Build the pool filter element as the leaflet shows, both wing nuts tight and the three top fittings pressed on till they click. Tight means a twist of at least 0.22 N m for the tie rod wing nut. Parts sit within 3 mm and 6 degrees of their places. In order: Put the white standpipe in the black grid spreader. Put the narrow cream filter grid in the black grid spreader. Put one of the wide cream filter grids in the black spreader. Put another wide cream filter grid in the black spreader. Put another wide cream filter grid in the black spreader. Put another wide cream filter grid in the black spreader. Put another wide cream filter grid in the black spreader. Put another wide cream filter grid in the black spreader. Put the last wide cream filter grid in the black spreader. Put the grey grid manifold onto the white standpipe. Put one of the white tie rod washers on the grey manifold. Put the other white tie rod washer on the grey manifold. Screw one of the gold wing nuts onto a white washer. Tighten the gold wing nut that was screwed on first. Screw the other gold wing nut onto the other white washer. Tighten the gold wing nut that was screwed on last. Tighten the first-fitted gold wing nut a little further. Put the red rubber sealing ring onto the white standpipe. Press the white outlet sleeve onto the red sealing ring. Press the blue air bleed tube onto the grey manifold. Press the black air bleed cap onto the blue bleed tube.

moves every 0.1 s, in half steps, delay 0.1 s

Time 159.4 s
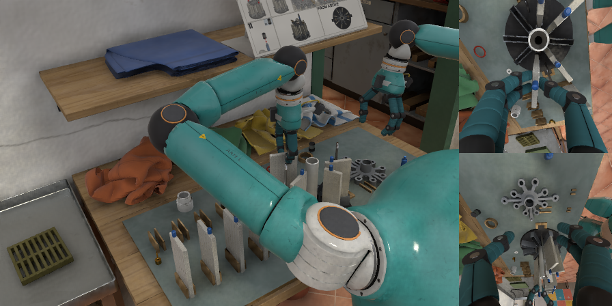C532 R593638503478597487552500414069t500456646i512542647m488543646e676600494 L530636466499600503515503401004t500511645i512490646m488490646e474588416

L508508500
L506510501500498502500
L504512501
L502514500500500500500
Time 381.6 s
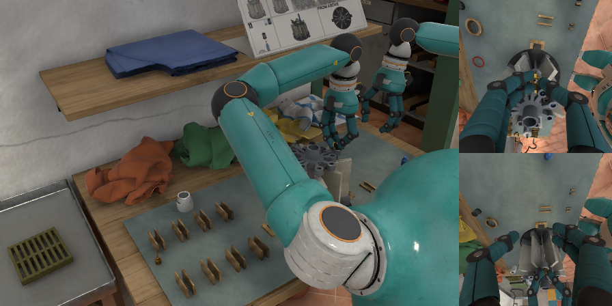C532 R593637503478597487552500414053t500464645i512535646m488535646e677597494 L562636478499600500564500423003t500513645i512492646m488493647e501587437

L503498503502420498500e503480493
L501498504500420500500
L501498504500420500500
L501498504502420500500
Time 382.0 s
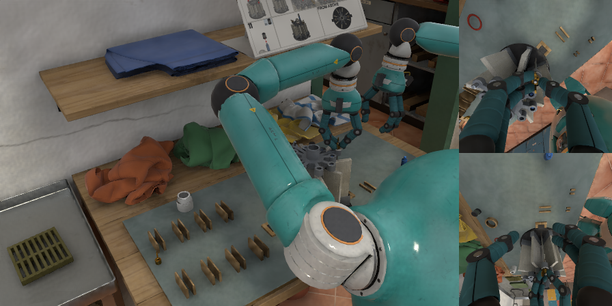C532 R593637502478597487552500414053t500464645i512535646m488535646e677598494 L562636478500600500596500473003t500513645i512492646m488493647e502584435

L501498504502420500500
L501498504502418500500
L499498504500418500500
L499498504500420500500e507478492
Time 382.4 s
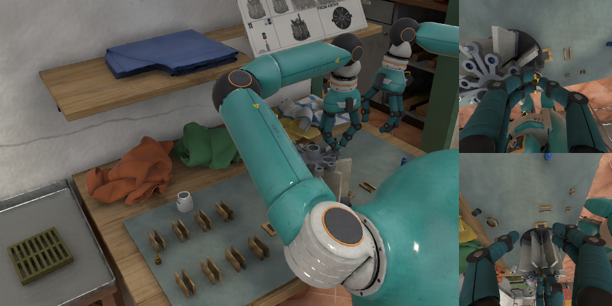C532 R593637503478597487552500414053t500464645i512535646m488535646e677598494 L563636478500600500595500532003t500513645i512492646m488493647e502581434

L499500504500420500500e508474490
L499498504502420500500e506478490
L499498504502418502500
L497500503500420502500
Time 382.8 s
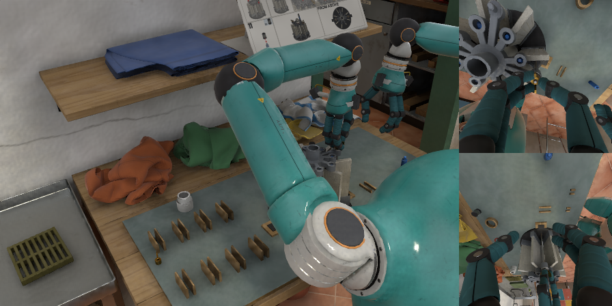C532 R593637503478597486552500414053t500464645i512535646m488535646e677598494 L563636478500600500560500580003t500513645i512492646m488493647e504576433

L497500503500420500500
L497498503500420500500i500515493
L496498501500420500500
L498500500500420500500
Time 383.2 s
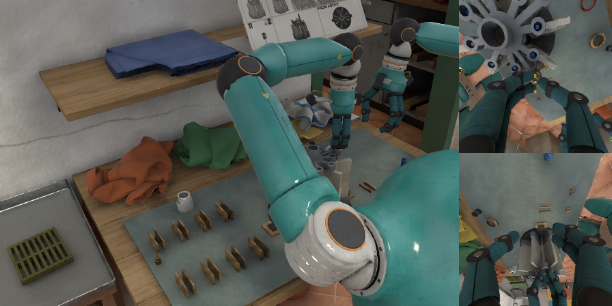C532 R593637503478597487552500414053t500464645i512535646m488535646e677598494 L563636478500600500497500600003t500513645i512492646m488493647e505572431

L498500500500420502500e512474489
L498500500500420502500e514472489
L498500498500420500500e512476487
L498500498500418500500
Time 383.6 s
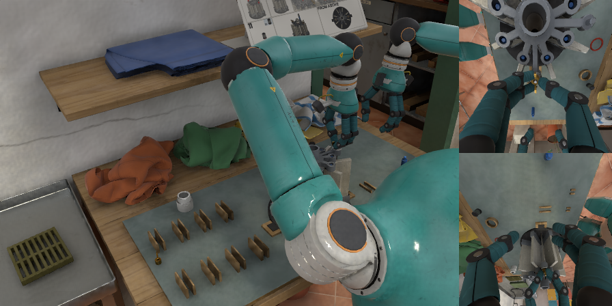C532 R593637503478597487552500414053t500464645i512535646m488535646e677597494 L563636479500600500441500581003t500513645i512492646m488493647e508567429

L498500498500420500500
L498500498500422500500
L497500497500420500500e505490495
L497500497500420502500e503494497
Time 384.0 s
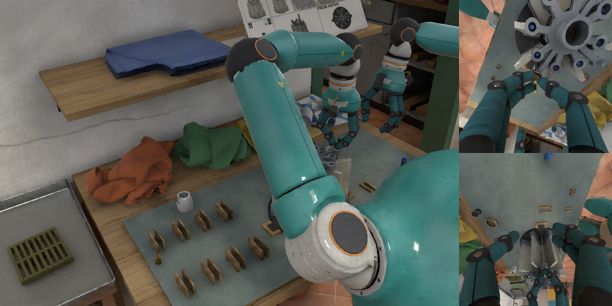C532 R593637503478597487552500414053t500464645i512535646m488535646e677598494 L562636479500600500406500534003t500513645i512492646m488493647e510563427

L500500498500420500500
L500500498500422500500
L500500498500428500500
L500500498500438500500
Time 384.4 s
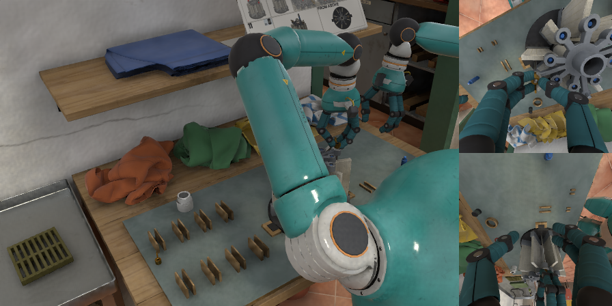C532 R593637503478597487552500414053t500464645i512535646m488535646e677598494 L562636479500600500402500482003t500513645i512492646m488493647e512561426

L500500498500454500500
L500500498500468500500
L502500498500482500500
hold
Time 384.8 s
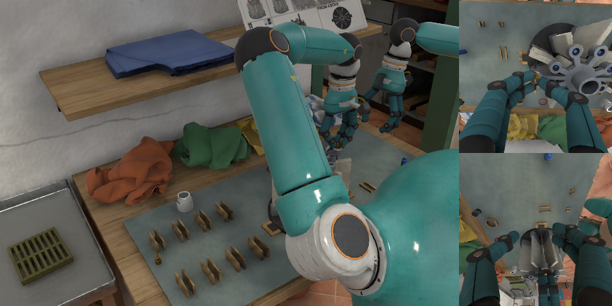C532 R593637503478597486552500414053t500464645i512535646m488535646e677598494 L562636478500600500415500447003t500513645i512492646m488493647e514558424

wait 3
Lt500493497i500507497m500504498
Lt500499500i500501500m500501500
Lt500502500i500498500m500499500
Lt500503500i500497500m500497500
Lt500504500i500496500m500496500
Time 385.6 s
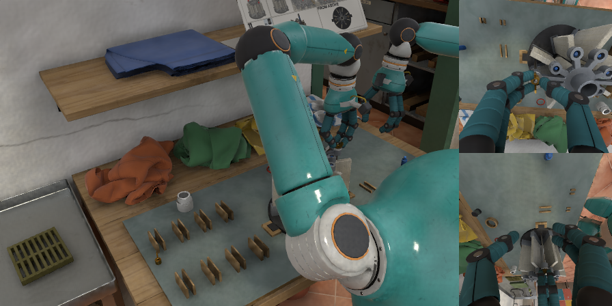C532 R593637503478597487552500414053t500464645i512535646m488535646e677598494 L562636478500600500416500446007t500515645i512491646m488492647e514558424

L500500500t500508500i500490500m500488500
Lt500515500i500483500m500481499
Lt500511500
Lt500506500m500490500
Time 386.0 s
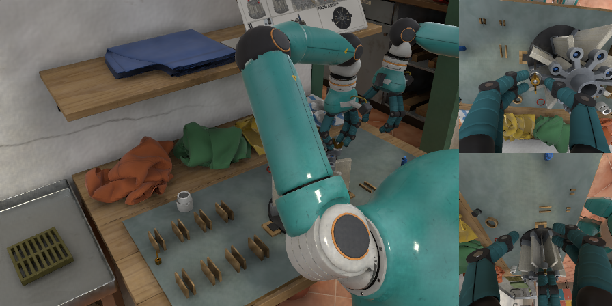C532 R593637503478597487552500414053t500464645i512535646m488535646e677598494 L562636478500600500416500446035t500528645i512476646m488476646e514558424

hold
L500500500500508500500
L500500500500522500500
L500500500500540500500
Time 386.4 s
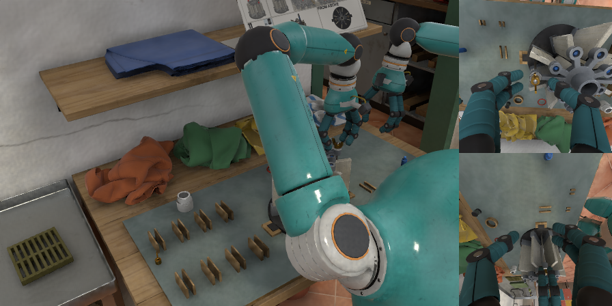C532 R593637503478597487552500414053t500464645i512535646m488535646e677598494 L562636478500600500413500450040t500529645i512473646m488472647e514558424

L500500500498558500500
L500500500498576500500
L500500502500590500500
L498500502500596500500
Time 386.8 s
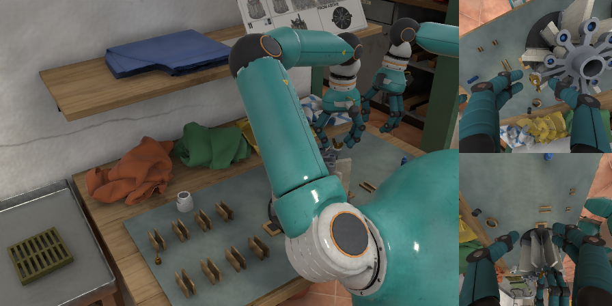C532 R593637503478597487552500414053t500464645i512535646m488535646e677598494 L562636478500600500400500496040t500529645i512472646m488472647e511562426

L498500500500600500500
L500500500500600500500
L502502500500600500500e488520511
L502502500500600500500e492520510
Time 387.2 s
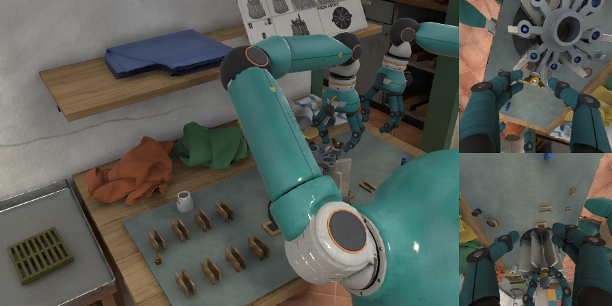C532 R593637503478597487552500414053t500464645i512535646m488535646e677598494 L562636478500600500424500565040t500529645i512472646m488472647e507568429

L502500500500600500500
L500502500500600500500
L500498502500600500500
L500500500500600500500
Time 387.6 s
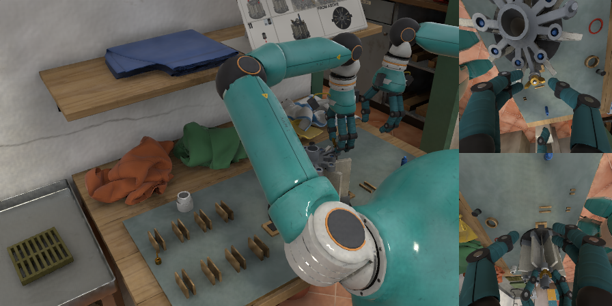C532 R593637503478597487552500414053t500464645i512535646m488535646e677598494 L562636479500600500497500600040t500529645i512472646m488472647e504574432

L500500500500600500500
L500500500500594500500
L500502500500584500500e497512507
L500500498500570500500
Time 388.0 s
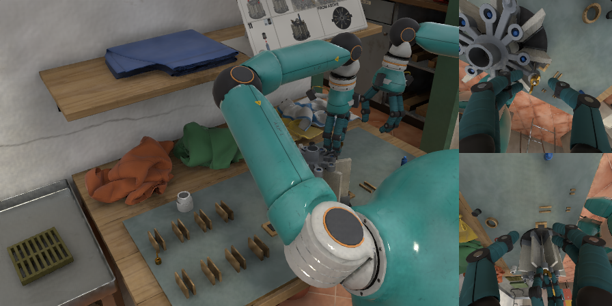C532 R593637503478597487552500414053t500464645i512535646m488535646e677598494 L562636479500600500556500583040t500529645i512472646m488472647e503579433

L502500500500550500500
L500502500500530500500
L500500500
hold
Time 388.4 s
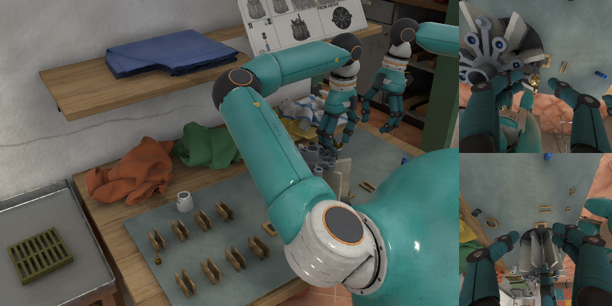C532 R593637503478597486552500414053t500464645i512535646m488535646e677597494 L562636478500600500580500560040t500529645i512472646m488472647e502580434

L500500500500500500500
L500500500
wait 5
Lt500495500i500505500m500505500
hold
Lt500495500m500505500
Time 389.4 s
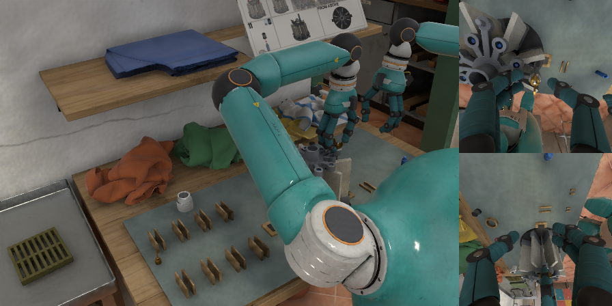C532 R593637503478597487552500414053t500464645i512535646m488535646e677597494 L562636478500600500580500560036t500527645i512474646m488474647e502580434

Lt500495500i500505500m500505500
Lt500495500m500505500
Lt500495500i500504500m500505500
Lt500495500i500505500m500505500
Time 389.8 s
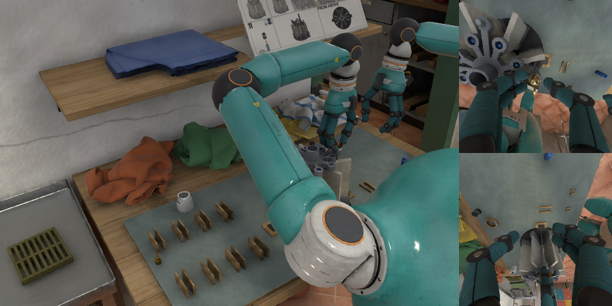C532 R593637503478597487552500414053t500464645i512535646m488535646e677597494 L562636478500600500580500560024t500521645i512480646m488480647e502580434

Lt500495500m500505500
Lt500495500i500505500m500505500
Lt500495500i500505500m500505500
Lt500495500i500505500m500505500
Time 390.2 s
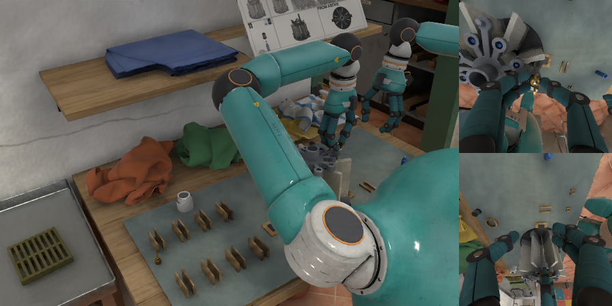C532 R593637503478597487552500414053t500464645i512535646m488535646e677597494 L562636478500600500580500560013t500515645i512485646m488486647e502580434

Lt500501500i500505500m500505500
Lt500501500i500505500m500506500
Li500505500m500501499
L500502500i500505500
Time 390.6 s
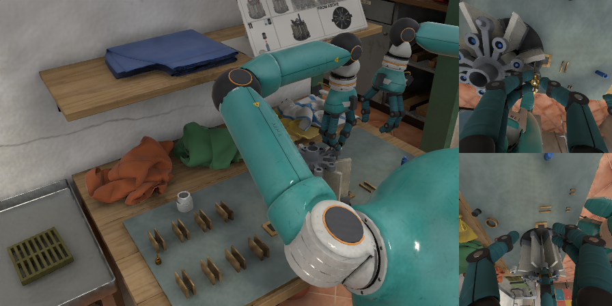C532 R593637503478597487552500414053t500464645i512535646m488535646e677597494 L562636478500600500580500560008t500515646i512490647m488489648e502580434

L500502500t500499500i500501500m500502499
Lt500494498i500503498m500506499
Lt500490496i500507497m500509498
Lt500487495i500509496m500511496
Lt500488495
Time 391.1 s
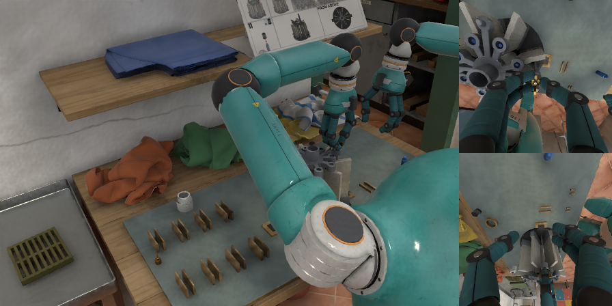C532 R593637503478597487552500414053t500464645i512535646m488535646e677597494 L562636478500600500580500560006t500514646i512492647m488491647e502580434

Lt500490496i500507497m500508497
Lt500492497i500506498m500507497
L500500500500494500500
L500500500500484500500
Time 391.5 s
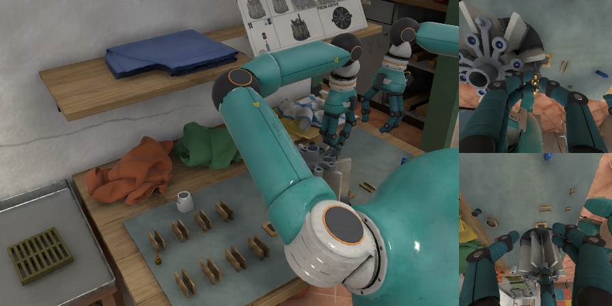C532 R593637503478597487552500414053t500464645i512535646m488535646e677597494 L562636478500600500580500560005t500514646i512492646m488491647e502580434

L500500500500470500500
L500500500500454500500
L500500500500440500500
L500500502500430500500i500503498m500508496
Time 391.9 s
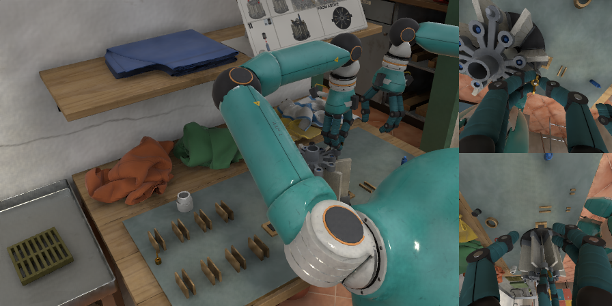C532 R593637503478597487552500414053t500464645i512535646m488535646e677597494 L562636478500600500565500576005t500514646i512493646m488491647e502579434

L500500502500424500500
L500500500500422500500
L500500500502422500500e508476490
L500500500500422502500
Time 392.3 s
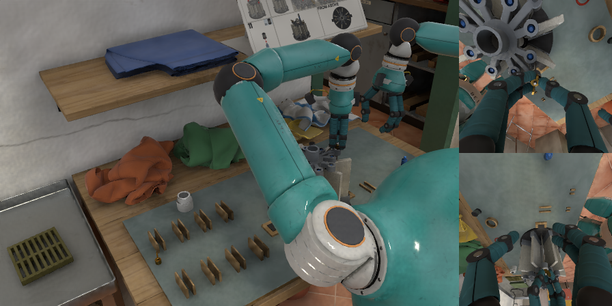C532 R593637503478597487552500414053t500464645i512535646m488535646e677597494 L562636478500600500509500600005t500513645i512493646m488490647e504575432

L500500502500422502500
L500500502500422500500t500493497m500510496
L500500500502422500500m500511496
L500500502502422500500t500492496i500505498m500512495
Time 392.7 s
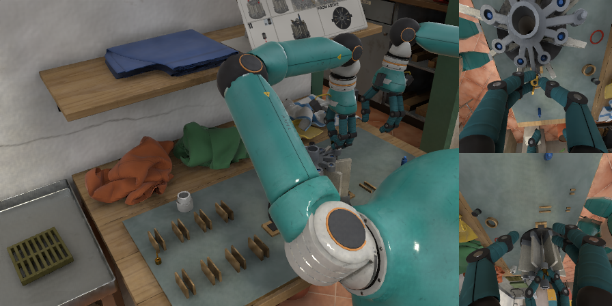C532 R593637503478597487552500414053t500464645i512535646m488535646e677597494 L562636478500600500459500591005t500513645i512493646m488489647e505572431

L500500502500426500500t500493497i500504499m500511496
L500500502500434500500
L500500502500448500500t500491496i500504498m500512495
L500500502500462500500t500490496i500505498m500513495e508484492
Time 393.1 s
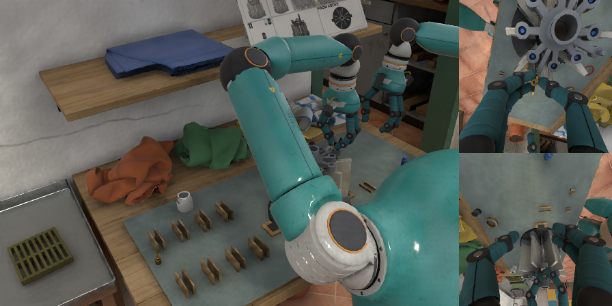C532 R593637503478597487552500414053t500464645i512535646m488535646e677597494 L562636478500600500418500557005t500513645i512493646m488490647e507568429

L500500502500476500500i500506497m500513494
Lm500514494
Li500505498
hold
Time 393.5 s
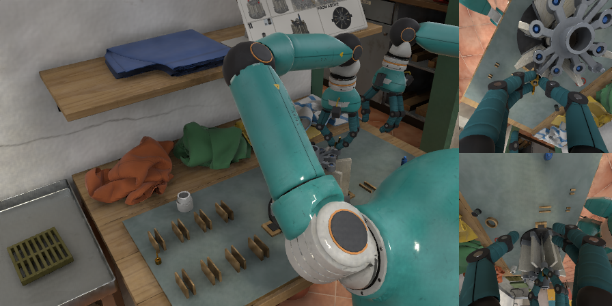C532 R593637503478597487552500414053t500464645i512535646m488535646e677597494 L562636478500600500408500539004t500513645i512494646m488490647e508566428

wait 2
Lt500495498i500503499m500507497
Lt500500499i500501500m500501500
Lt500502500i500498500m500498500
Lt500503500i500497500m500497500
Lt500503500i500496500m500496500
Lt500507500i500489500m500491500
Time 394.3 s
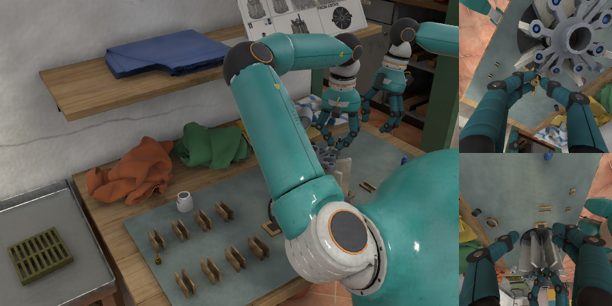C532 R593637503478597487552500414053t500464645i512535646m488535646e677597494 L562636478500600500408500539008t500516645i512492646m488488647e508566428

L500500500t500512500i500481500m500486500
Lt500509500i500483500m500489499
Li500491500
hold
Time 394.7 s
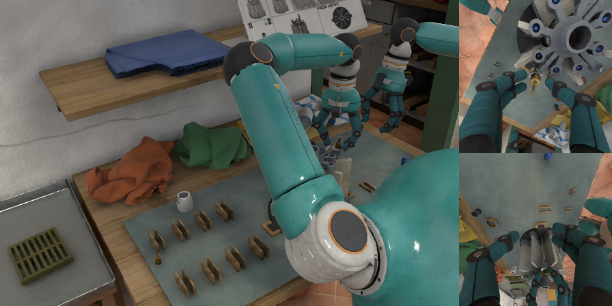C532 R593637503478597487552500414053t500464645i512535646m488535646e677597494 L562636478500600500408500540034t500526645i512474646m488476647e508566428

L500490500500498500500m500499500
L500474500
L493458497500496500500
L482448492500492500500
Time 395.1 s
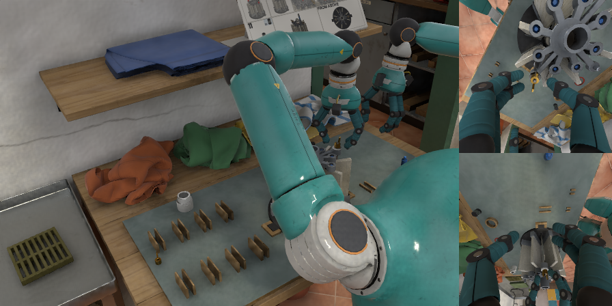C532 R593637503478597487552500414053t500464645i512535646m488535646e677597494 L562633479500600500408500539036t500527645i512473646m488474646e508565427

L462456484500488500500
L441478472500486500500
L429496467500486500500
L425500465500486500500e430512462
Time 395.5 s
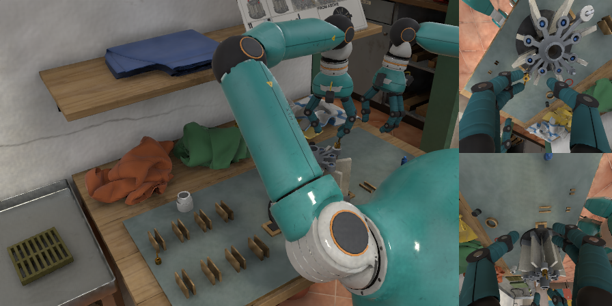C532 R593637503478597487552500414053t500464645i512535646m488535646e677597494 L554625475500600500405500531036t500527645i512473646m488474646e502561421

L427498467498486500500e432516462
L425500467498484500500
L427500465500484500500
L427502465500486500500
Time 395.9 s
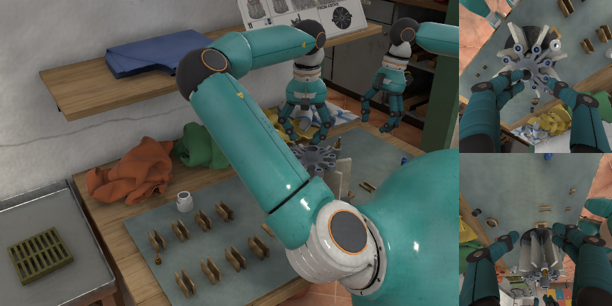C532 R593637503478597487552500414053t500464645i512535646m488535646e677597494 L538625468500600500402500521036t500527645i512473646m488474646e488563412

L427504465498486502500
L427508467498486502500
L427512467500488500500
L427516467500488500500
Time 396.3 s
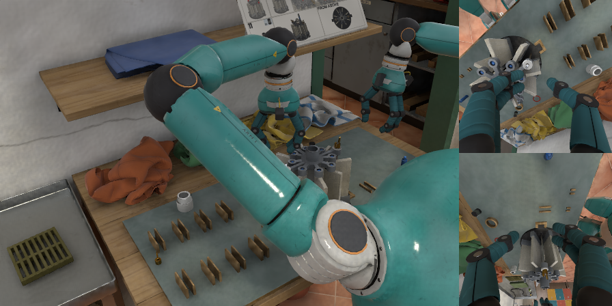C532 R593637503478597486552500414053t500464645i512535646m488535646e677597494 L522626460500600500400500510036t500527645i512473646m488474646e477565400

L427520467498488500500
L430524469498490500500e468518448
L430528469500490500500e470520447
L432528470500490502500e472524449
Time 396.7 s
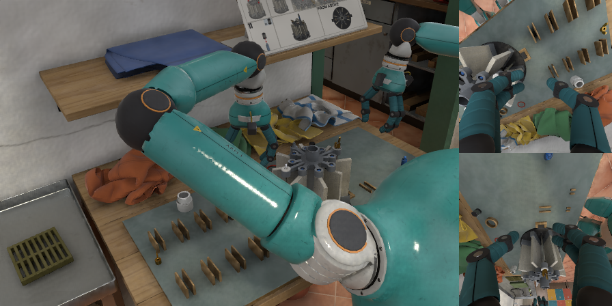C532 R593637503478597486552500414053t500464645i512535646m488535646e677597494 L504631452500600500400500501036t500527645i512473646m488474646e467571386

L430530469500490500500e475526450
L430532469500490500500
L430530469500490500500
L430530469498492500500
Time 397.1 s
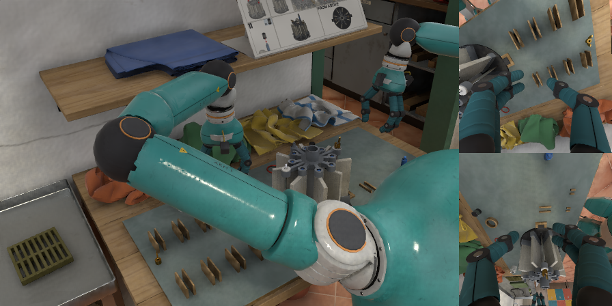C532 R593637503478597487552500414053t500464645i512535646m488535646e677597494 L491636446500600500400500494036t500527645i512473646m488474646e463575377

L430528469500490502500
L431530468500490502500
L431530468500490500500
L432530470500490500500
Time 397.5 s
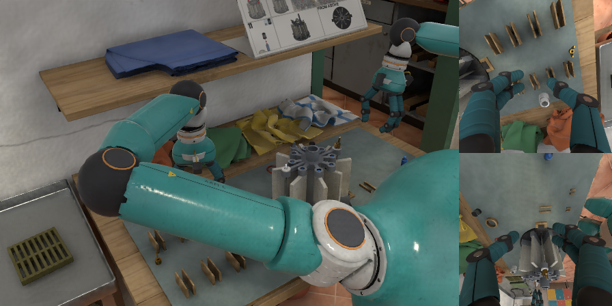C532 R593637503478597487552500414053t500464645i512535646m488535646e677598494 L476643439500600500401500487036t500527645i512473646m488474646e459581366

L432532472500490500500
L432536472498492502500e497514470
L439544473498492502500e499512476
L448554479
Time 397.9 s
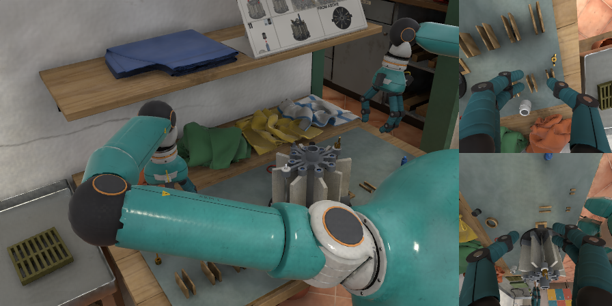C532 R593637503478597487552500414053t500464645i512535646m488535646e677598494 L461650433500600500402500480036t500527645i512473646m488474646e458586359

L459560482500498500500
L471558490500498500500
L482548494
L489536496
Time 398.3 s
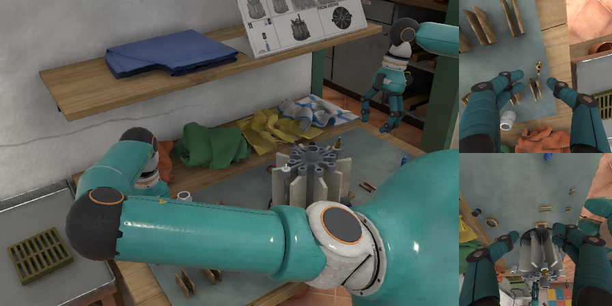C532 R593637503478597487552500414053t500464645i512535646m488535646e677598494 L452663429500600500403500477036t500527645i512473646m488474646e457589356

L493522497
L498510498
hold
hold
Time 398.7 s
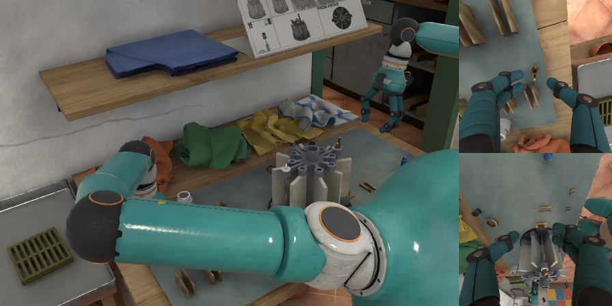C532 R593637503478597487552500414053t500464645i512535646m488535646e677598494 L450668429500600500403500477036t500527645i512473646m488474646e456591357

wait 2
L500506500
L500512500
L500520498
L499524496500502500500
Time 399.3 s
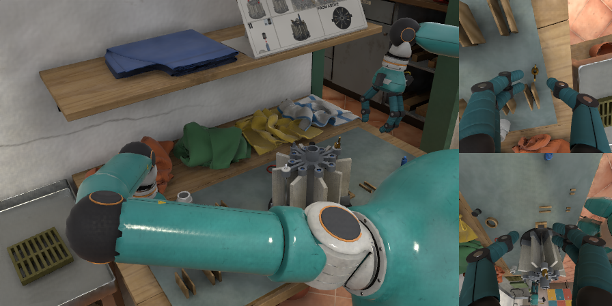C532 R593637503478597487552500414053t500464645i512535646m488535646e677598494 L450669429500600500403500477036t500527645i512473646m488474646e456591357

L499526496
L500526498
L500524498
L500520500
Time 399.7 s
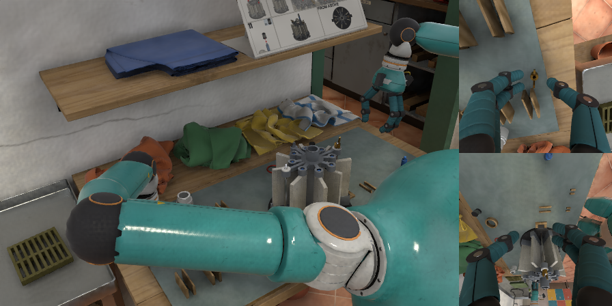C532 R593637503478597487552500414053t500464645i512535646m488535646e677598494 L450675428500600500403500478036t500527645i512473646m488474646e456592358

L500514500
L500510500
hold
hold
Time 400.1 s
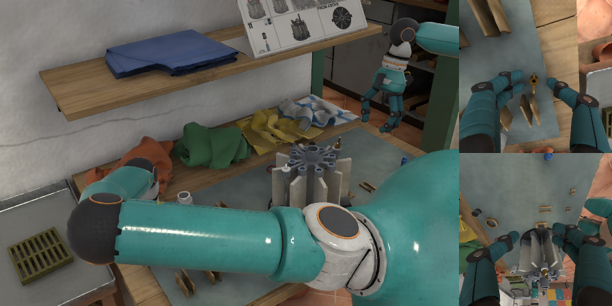C532 R593637503478597487552500414053t500464645i512535646m488535646e677598494 L450678428500600500403500478036t500527645i512473646m488474646e455593358

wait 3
Lt500495500i500504500m500504500
hold
Li500504500m500504500
Lt500495500i500504500m500504500
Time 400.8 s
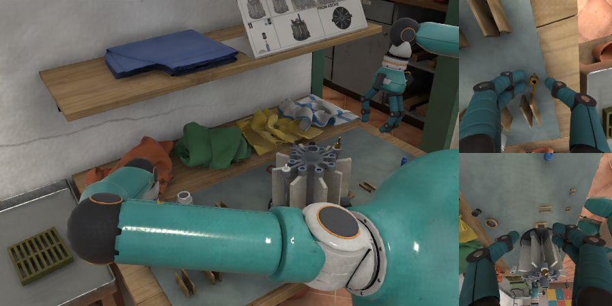C532 R593637503478597487552500414053t500464645i512535646m488535646e677598494 L450678428500600500403500478029t500523645i512476646m488477646e455593358

Li500504500m500504500
Lt500496500i500504500m500504500
Lt500496500i500504500m500504500
Lt500496500i500504500m500504500
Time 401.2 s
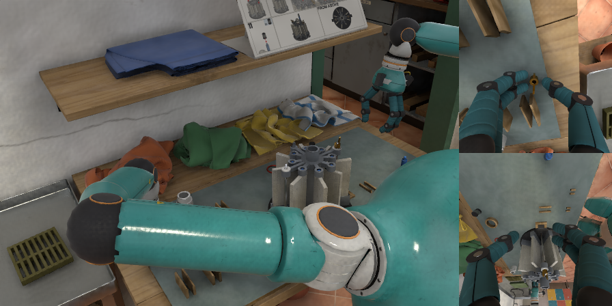C532 R593637503478597487552500414053t500464645i512535646m488535646e677598494 L450678428500600500403500478020t500518645i512481646m488481646e455593358

Lt500496500i500504500m500504500
Lt500496500i500504500m500504500
Lt500496500i500504500m500504500
Lt500496500i500504500m500504500
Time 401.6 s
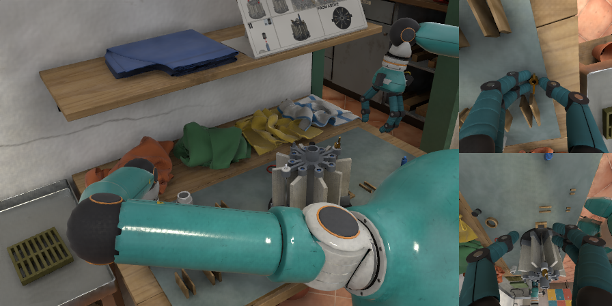C532 R593637503478597487552500414053t500464645i512535646m488535646e677598494 L450678428500600500403500478010t500513645i512486646m488487646e455593358

Lt500496500i500504500m500504500
Lt500501500i500504500m500502500
Lt500497498i500501499
Lt500494497i500503498m500504498
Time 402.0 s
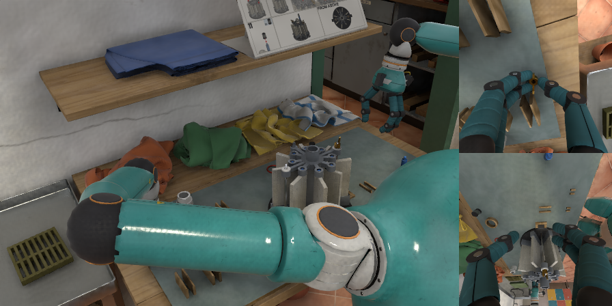C532 R593637503478597487552500414053t500464645i512535646m488535646e677598494 L450678428500600500403500478007t500513646i512488647m488488647e455593358

Lt500491497i500504498m500505498
hold
Lt500494497
Lt500494497i500505498m500505498
